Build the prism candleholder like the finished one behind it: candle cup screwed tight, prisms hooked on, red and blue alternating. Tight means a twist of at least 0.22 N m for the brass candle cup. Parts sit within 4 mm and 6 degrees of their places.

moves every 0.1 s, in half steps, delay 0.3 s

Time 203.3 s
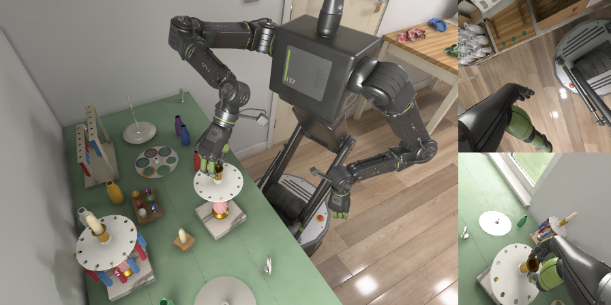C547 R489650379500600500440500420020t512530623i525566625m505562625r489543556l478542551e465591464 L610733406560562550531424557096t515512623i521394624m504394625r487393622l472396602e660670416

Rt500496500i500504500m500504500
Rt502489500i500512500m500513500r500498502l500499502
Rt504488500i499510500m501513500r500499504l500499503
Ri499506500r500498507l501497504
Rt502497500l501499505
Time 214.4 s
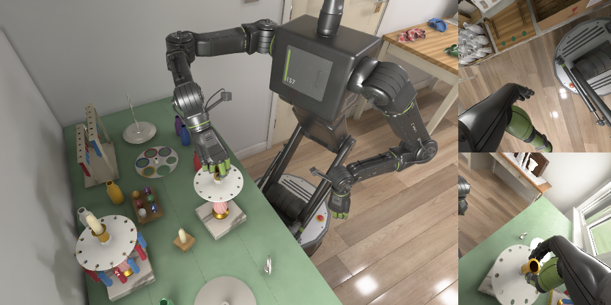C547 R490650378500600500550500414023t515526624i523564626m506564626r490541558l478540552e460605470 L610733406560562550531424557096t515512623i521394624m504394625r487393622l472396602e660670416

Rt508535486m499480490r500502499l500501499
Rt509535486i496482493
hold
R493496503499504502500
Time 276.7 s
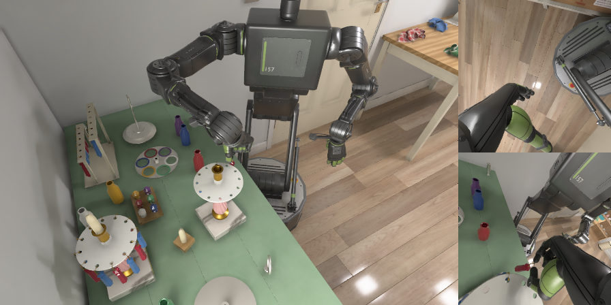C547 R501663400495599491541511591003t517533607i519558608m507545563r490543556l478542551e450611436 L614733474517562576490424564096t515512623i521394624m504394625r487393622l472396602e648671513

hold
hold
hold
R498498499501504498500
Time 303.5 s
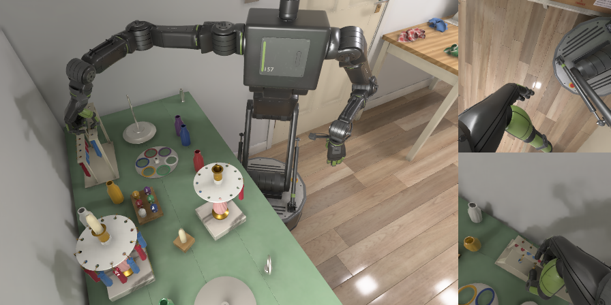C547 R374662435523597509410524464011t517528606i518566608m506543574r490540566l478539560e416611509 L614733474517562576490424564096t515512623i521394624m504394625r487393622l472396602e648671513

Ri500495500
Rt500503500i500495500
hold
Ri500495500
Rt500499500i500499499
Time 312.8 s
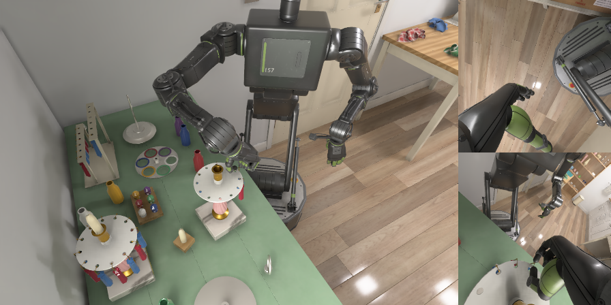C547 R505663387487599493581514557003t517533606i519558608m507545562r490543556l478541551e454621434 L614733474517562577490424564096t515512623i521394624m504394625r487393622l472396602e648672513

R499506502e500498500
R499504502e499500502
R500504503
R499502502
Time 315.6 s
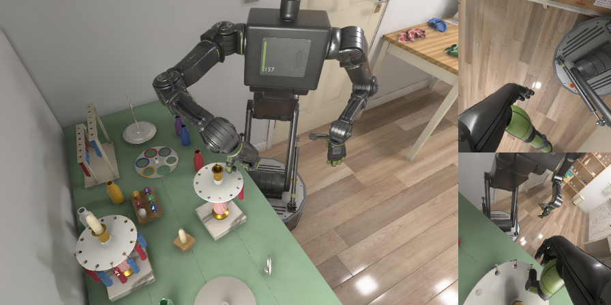C547 R505663388487599493581514557011t517528607i518566608m507543574r490540566l478539559e454620434 L614733474517562577490424564096t515512623i521394624m504394625r487393622l472396602e648671513

R444462519499544502500
R434464520499550502500
R429466520499556502500
R427468519499558502500e440480563
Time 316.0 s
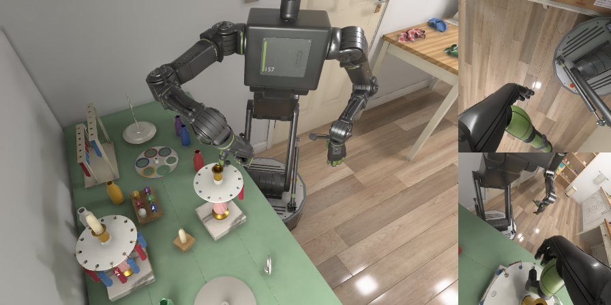C547 R499657390485599495590515541011t517528607i518566608m507543574r490540566l478539560e447618439 L614733474517562577490424564096t515512623i521394624m504394625r487393622l472396602e648671513

R427472519499558502500
R429476520502558501500
R427476519500558503500
R427482517500558503500
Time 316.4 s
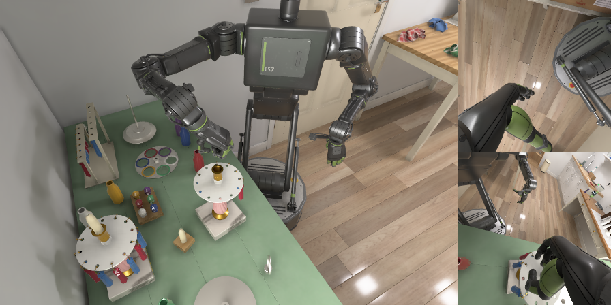C547 R484650394484599501599516502011t517528607i518566608m507543574r490540566l478539560e433615452 L614733474517562576490424564096t515512623i521394624m504394625r487393622l472396602e648672513

R427484517500558503500
R426486518500558503500
R426490518500558503500e476486564
R426492518500556503500
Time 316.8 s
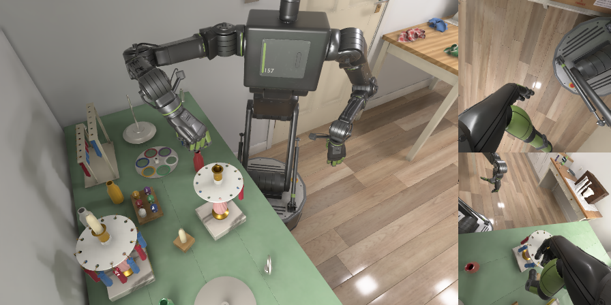C547 R468646399485598508590518460011t517528607i518566608m507543574r490540566l478539560e424613467 L614733474517562576490424564096t515512623i521394624m504394625r487393622l472396602e649672513

R426494518502556501500
R424496517502558501500
R424496517500558503500
R424498520500558503500
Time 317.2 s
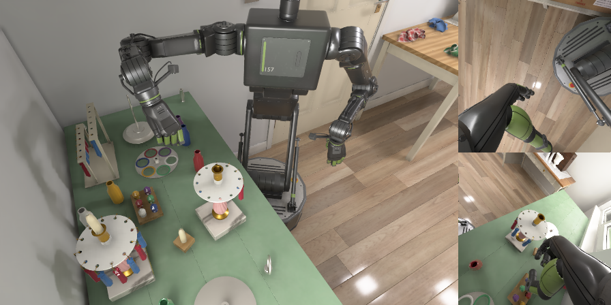C547 R452643403489598515564519425011t517528607i518566608m507543574r490540566l478539560e419610480 L614733474517562576490424564096t515512623i521394624m504394625r487393622l472396602e648671513

R424502520503558502500
R424504520503556502500
R424504520502556501500
R423506521502558501500
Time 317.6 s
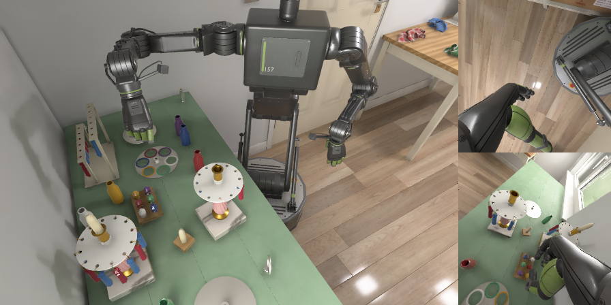C547 R435643408496598519525519405011t517528607i518566608m507543574r490540566l478539560e417610491 L614733474517562576490424564096t515512623i521394624m504394625r487393622l472396602e648672513

R423508521503558502500
R423510521502558501500
R422514523502558501500
R423518526502556501500
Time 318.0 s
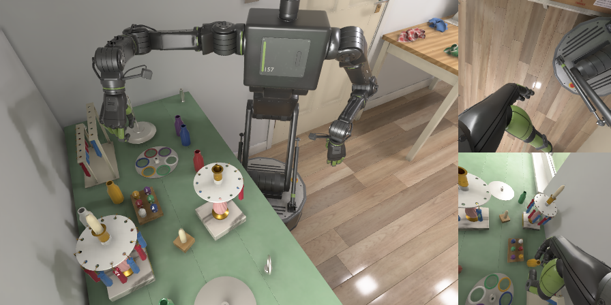C547 R418644412505598521483521404011t517528607i518566608m507543574r490540566l478539560e416610498 L614733474517562576490424564096t515512623i521394624m504394625r487393622l472396602e648671513

R421520527502556501500
R422522530502558501500
R425526530503556502500
R433528528502548501500
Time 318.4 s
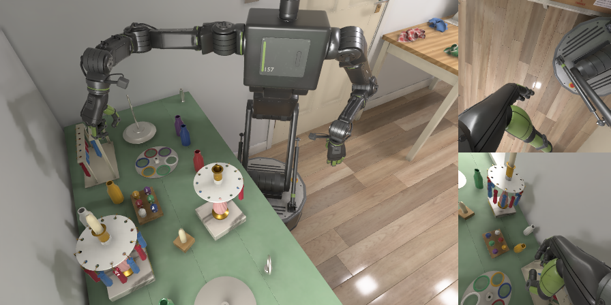C547 R401648418514597518444523421011t517528607i518566608m507543574r490540566l478539560e416611502 L614733474517562576490424564096t515512623i521394624m504394625r487393622l472396602e648671513

R444530527502540501500
R458528521502530501500
R475524514500518500500
R491512506500508500500
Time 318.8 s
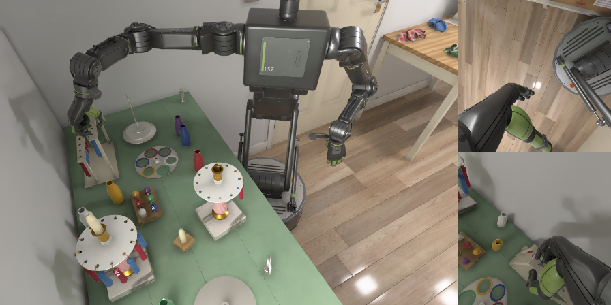C547 R384654424521597512417524450011t517528607i518566608m507543574r490540566l478539560e416611503 L614733474517562576490424564096t515512623i521394624m504394625r487393622l472396602e648671513

hold
hold
hold
hold
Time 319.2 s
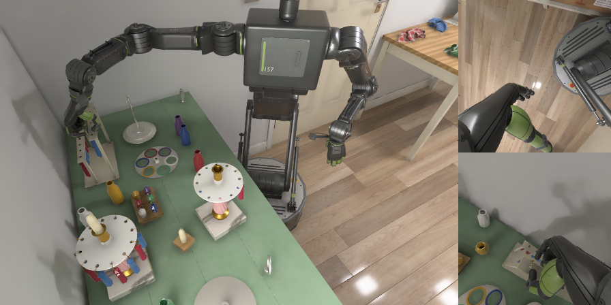C547 R378659428523597509410524464011t517528607i518566608m507543574r490540566l478539560e416611504 L614733474517562576490424564096t515512623i521394624m504394625r487393622l472396602e648671513

hold
R505498496
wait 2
R501498498
R498504496
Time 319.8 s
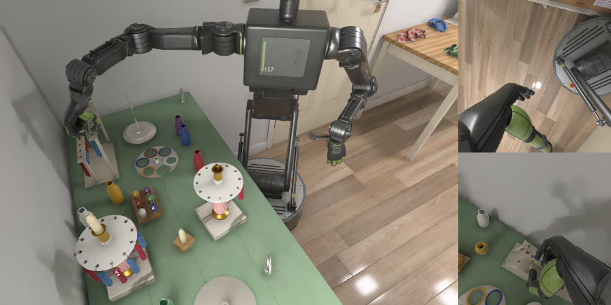C547 R378659428523597509410524464011t517528607i518566608m507543574r490540566l478539560e416611504 L614733474517562576490424564096t515512623i521394624m504394625r487393622l472396602e648671513

R495510497
R497510498
R500508497
R501506498
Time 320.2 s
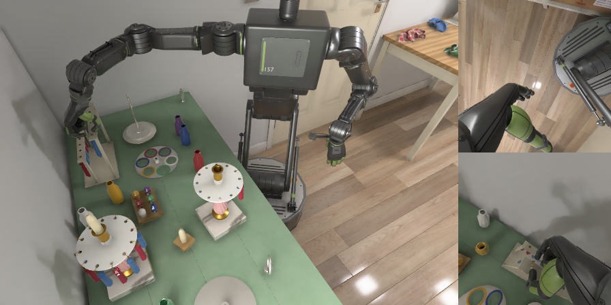C547 R378660427523597509410524464011t517528607i518566608m507543574r490540566l478539560e416612503 L614733474517562576490424564096t515512623i521394624m504394625r487393622l472396602e648671513

R501506498
hold
hold
hold
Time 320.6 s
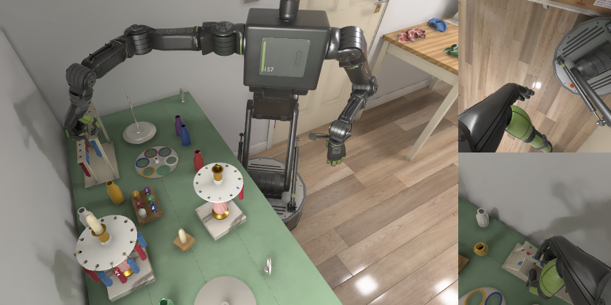C547 R377662427523597509410524464011t517528607i518566608m507543574r490540566l478539560e416612503 L614733474517562576490424564096t515512623i521394624m504394625r487393622l472396602e648671513

Rt500505500i500495500
hold
Ri500495500
Ri501495500
Ri501495500
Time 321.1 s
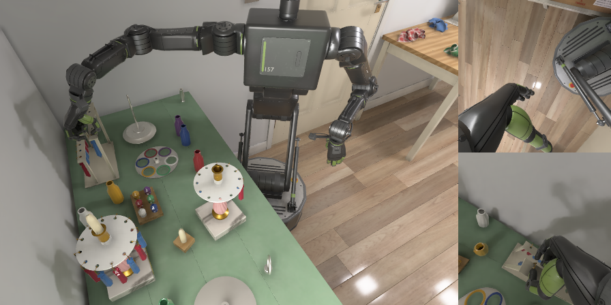C547 R377662427523597509410524464008t517530606i518563608m507543574r490540566l478539560e416612502 L614733474517562576490424564096t515512623i521394624m504394625r487393622l472396602e648671513

Rt501498501i501495500
Rt500499500i500498499r500500499
Rt500503499i500497497m500500498r500500497l501501498
Rm500500497
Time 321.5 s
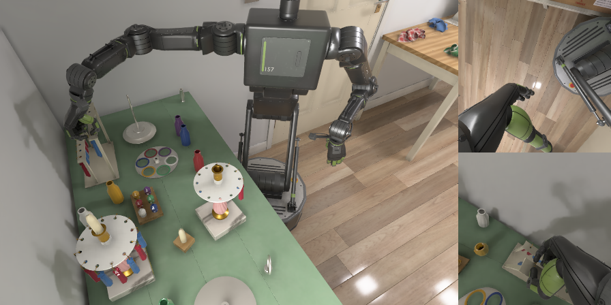C547 R377662427523597509410524464004t517532606i519559609m507543574r490540566l478539560e416612503 L614733474517562576490424564096t515512623i521394624m504394625r487393622l472396602e648671513

R503500500t500504499i500496498m500500497r500500497l501501497
R503498500i501495498m500500497r500500497
Rm500500497l500500498
R503498500m500500497r500500497l500500498
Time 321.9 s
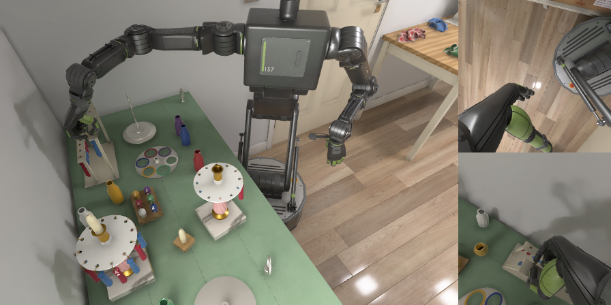C547 R377662427523597509410524464003t518533605i518559608m507544572r490540564l479540558e416612503 L614733474517562576490424564096t515512623i521394624m504394625r487393622l472396602e648671513

R503494500
R503492500t500503498i501494497m500500497r500500497l500501498
hold
R501494498i501495498m500500497r500501497l500501498
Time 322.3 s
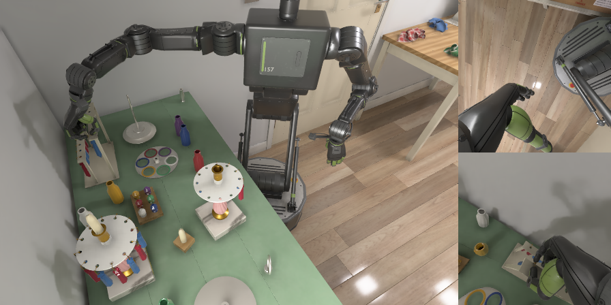C547 R377662427523597509410524464003t518533606i518559608m507544568r490540561l479540555e416612503 L614733474517562576490424564096t515512623i521394624m504394625r487393622l472396602e648671513

R501496498
Rm500501498l500501498
R503494500
R503488500m500501499r500501499
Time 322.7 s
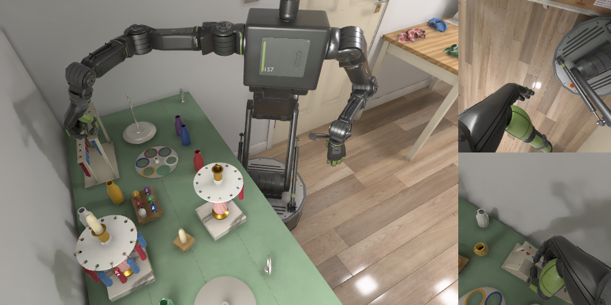C547 R377661427523597509410524464003t518533606i518558608m507544565r490541558l478541553e416612503 L614733474517562576490424564096t515512623i521394624m504394625r487393622l472396602e648671513

R498484499
R495486497
R490490493
R484494491
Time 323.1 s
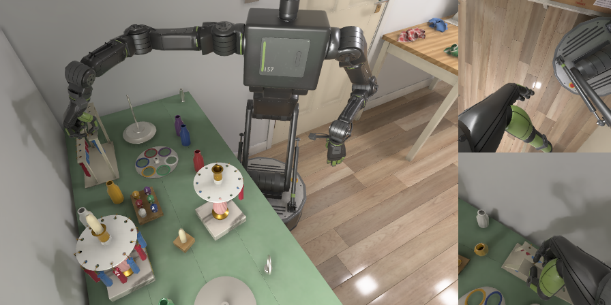C547 R377660427523597509410524464003t518534606i519558608m507545563r490542556l478542551e416612503 L614733474517562576490424564096t515512623i521394624m504394625r487393622l472396602e648671513

R479490488
R480482480499498502500
R485474470499492502500e502492462 Le499500502
R493470455500486503500
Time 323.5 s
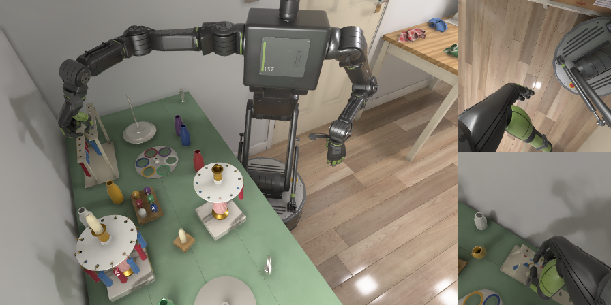C547 R374658426523597509410525464003t518534606i519558608m507545563r490542556l478542551e416612500 L614733474517562576490424564096t515512623i521394624m504394625r487393622l472396602e648671513

R506470440500480503500
R521476429499474502500
R531478422499470502500
R544484418499466502500
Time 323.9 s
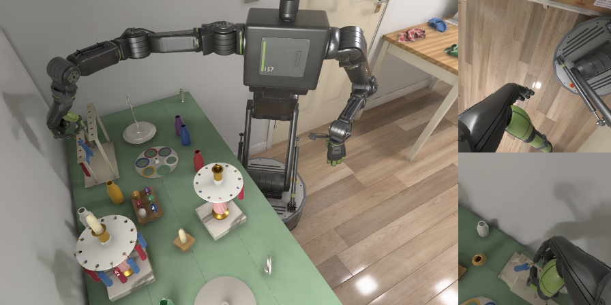C547 R371653418521597510413524457003t518534606i519558608m507545563r490542556l478542551e417611492 L614733474517562576490424564096t515512623i521394624m504394625r487393622l472396602e648671513

R555486416498464503500
R561488421498462503500
R568490426499462502500
R571494428497464500500
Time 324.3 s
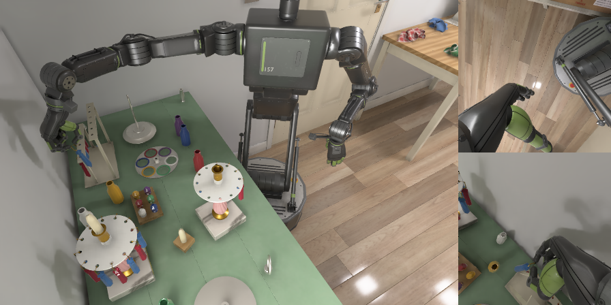C547 R378649401517597515425523437003t518534606i519558608m507545563r490542556l478542551e420610478 L614733474517562576490424564096t515512623i521394624m504394625r487393622l472396602e648671513

R573496432497464500500e523496457
R578496435497464500500e523496457
R583496439497464500500e523498460
R585500443497464500500
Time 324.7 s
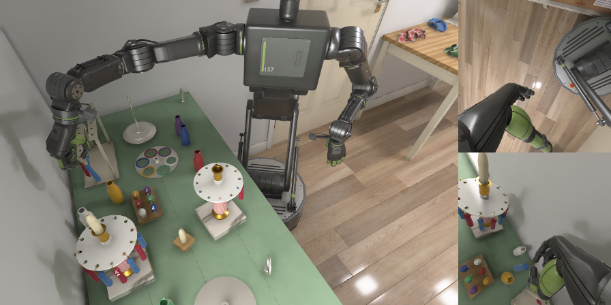C547 R392648384511598517446521419003t518534606i519558608m507545563r490542556l478542551e424610466 L614733474517562576490424564096t515512623i521394624m504394625r487393622l472396602e648671513

R587498447497464500500
R590502449497464500500
R594500451497464500500
R593500456497464500500
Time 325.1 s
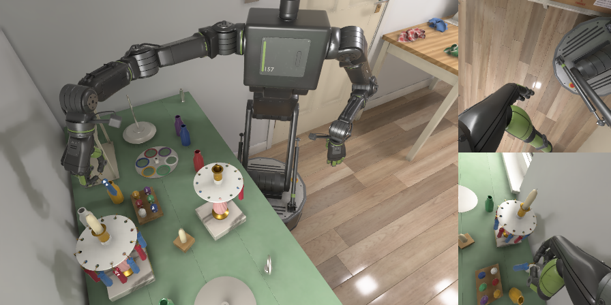C547 R409648370506598518470519407003t518534606i519558608m507545563r490542556l478542551e429610457 L614733474517562576490424564096t515512623i521394624m504394625r487393622l472396602e648671513

R595502460498462499500
R597504464498462499500e533502464
R598504469498464499500e532500469
R600504473496464499500e531504470
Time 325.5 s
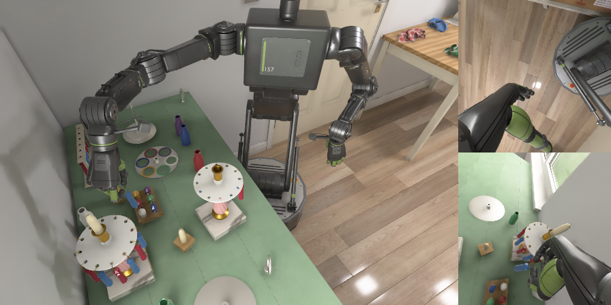C547 R429649359500598517497517402003t518534606i519558608m507545563r490542556l478542551e436611449 L614733474517562576490424564096t515512623i521394624m504394625r487393622l472396602e648671513

R601504479497464498500e533506472
R600506483498464499500
R600508488498464499500
R603508493497464498500
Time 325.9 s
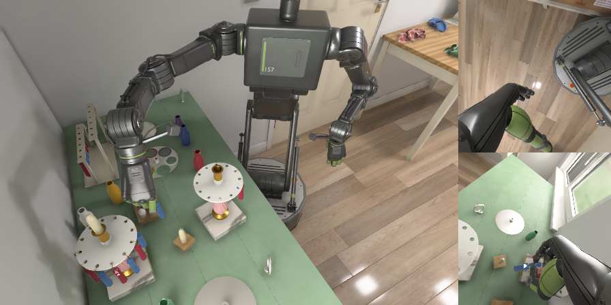C547 R450650352496599515525516404003t518534606i519558608m507545563r490542556l478542551e443611441 L614733474517562577490424564096t515512623i521394624m504394625r487393622l472396602e648671513

R603508497497464498500
R601508503498464499500
R602510512498462499500
R600510518498462496500e527510487
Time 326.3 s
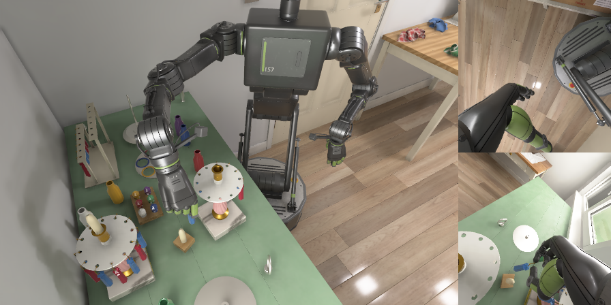C547 R473653348493599512550514415003t518534606i519558608m507545563r490542556l478542551e451614435 L614733474517562577490424564096t515512623i521394624m504394625r487393622l472396602e648671513

R597512525500464497500e525506486
R590514532500466497500
R581516538500468497500
R569514542500472497500
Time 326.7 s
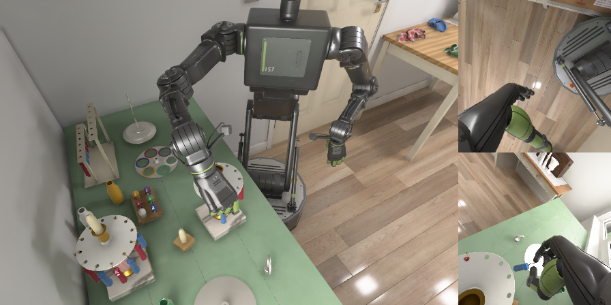C547 R495655350491599508572512432003t518534606i519558608m507545563r490542556l478542551e458616431 L614733474517562577490424564096t515512623i521394624m504394625r487393622l472396602e648671513

R550514543498476499500
R530514544498480499500
R509512539500486497500
R492512531501492498500
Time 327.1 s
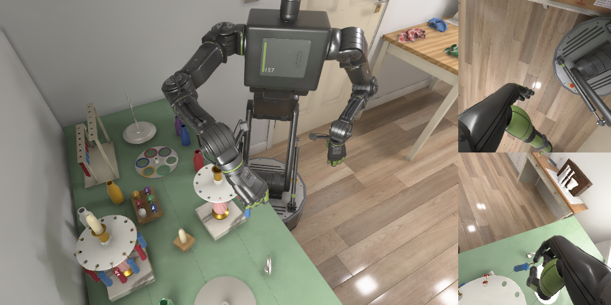C547 R512659358490599506586511451003t518534606i519558608m507545563r490542556l478542551e461620430 L614733474517562577490424564096t515512623i521394624m504394625r487393622l472396602e648672513

R488506521501496498500
R492502511
hold
hold
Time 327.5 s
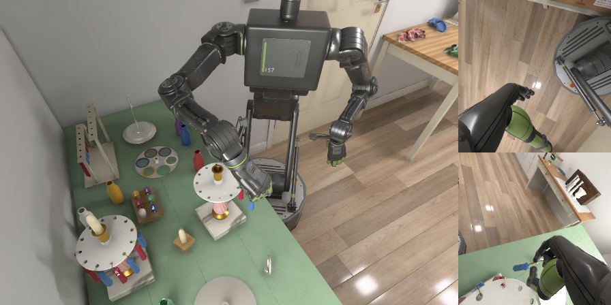C547 R514662365490599504590511459003t518534606i519558608m507545563r490542556l478542551e457623433 L614733474517562576490424564096t515512623i521394624m504394625r487393622l472396602e648672513

hold
hold
hold
R498496503
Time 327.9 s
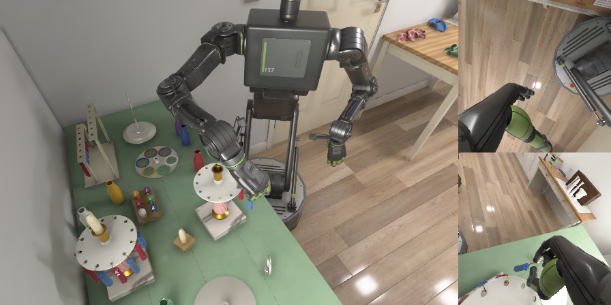C547 R513663366491599504591510459003t518534606i519558608m507545563r490542556l478542551e456624433 L614733474517562577490424564096t515512623i521394624m504394625r487393622l472396602e648672513

R497496505
hold
hold
hold
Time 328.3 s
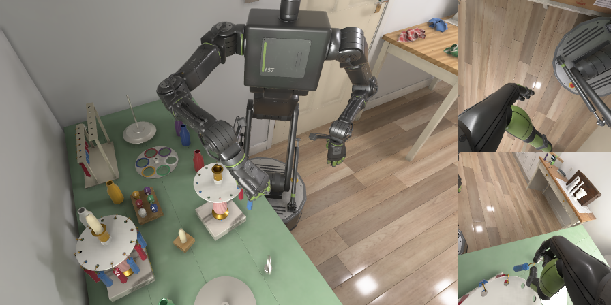C547 R513662366491599504591510459003t518534606i519558608m507545563r490542556l478542551e456624433 L614733474517562577490424564096t515512623i521394624m504394625r487393622l472396602e648672513

R494498505497494500500
R486496510497490500500
R480496510497488500500
R479496509496486499500
R484496508496488499500
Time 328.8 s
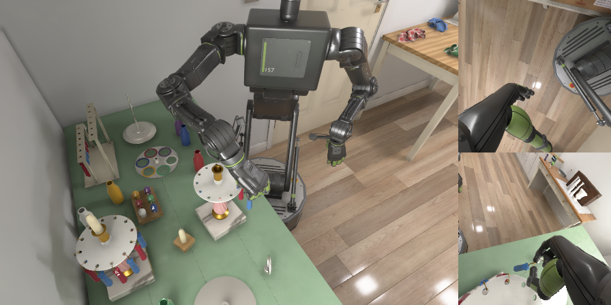C547 R512662366490599503591510461003t518534606i519558608m507545563r490542556l478542551e455624434 L614733474517562577490424564096t515512623i521394624m504394625r487393622l472396602e648672513

R487496508497492500500
R487498508
R487500508
R490500507
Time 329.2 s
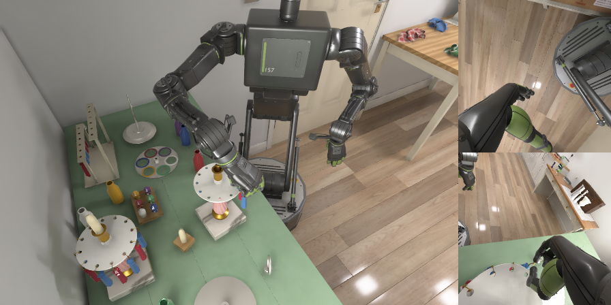C547 R508662368490600500595509469003t518534606i519558608m507545563r490542556l478542551e453625436 L614733474517562577490424564096t515512623i521394624m504394625r487393622l472396602e648672513

R494500505
R496502502
R499504502
R499506502
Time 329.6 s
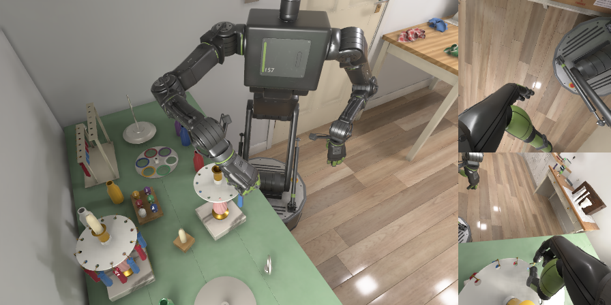C547 R506662369490599499595509470003t518534606i519558608m507545563r490542556l478542551e451625437 L614733474517562577490424564096t515512623i521394624m504394625r487393622l472396602e648672513

R499506502
R499506502
R500504500
R502502501
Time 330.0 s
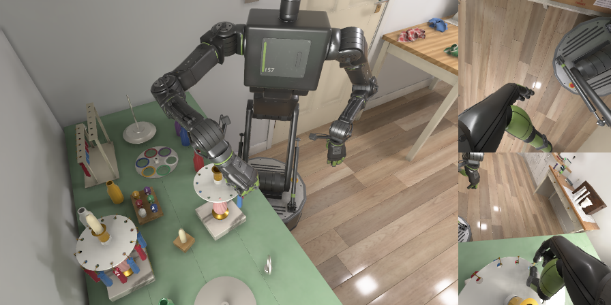C547 R505664369490599499595509470003t518534606i519558608m507545563r490542556l478542551e451626437 L614733474517562577490424564096t515512623i521394624m504394625r487393622l472396602e648672513

R500502503
hold
hold
Rt499501499i500497499
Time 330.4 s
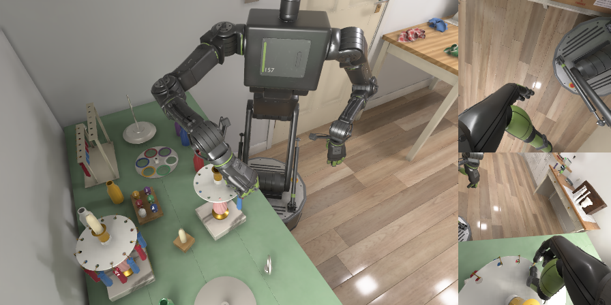C547 R505665369490599499595509470003t518534606i519558608m507545563r490542556l478542551e451626437 L614733474517562576490424564096t515512623i521394624m504394625r487393622l472396602e648672513

Rt501500500i500499500
Rt500498500i500502500
Rt500495502i500505500
Rt499493501i499508499m500499503r500499502l500499501
